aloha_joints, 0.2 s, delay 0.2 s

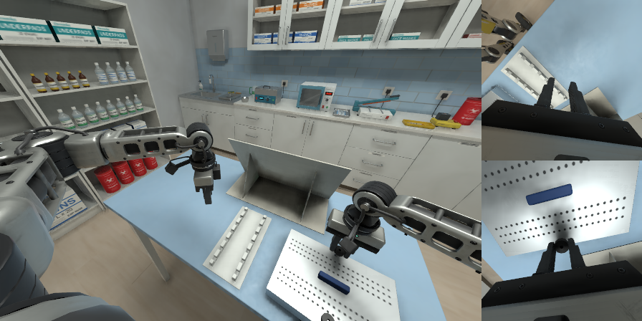R joints 73 28 -89 89 -105 83 -113, 464 -101 74, 0 0 -100, 10 100 1, 25. L joints 79 67 -83 112 -95 88 -11, 400 302 157, 0 0 -100, 82 57 0, 29. Torso joints 486. Base. Camera 119 41 538, 74 38 -55, 46 -89 0
[1.376, 1.173, -1.453, 1.952, -1.661, 1.543, -0.187, 0.26, 1.280, 0.489, -1.549, 1.554, -1.828, 1.446, -1.965, 0.23, 0.486, 0.000, 0.000, 0.000]

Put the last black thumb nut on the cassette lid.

[1.376, 1.172, -1.453, 1.950, -1.661, 1.543, -0.188, 0.26, 1.263, 0.483, -1.559, 1.537, -1.841, 1.427, -1.972, 0.15, 0.486, 0.000, 0.000, 0.000]
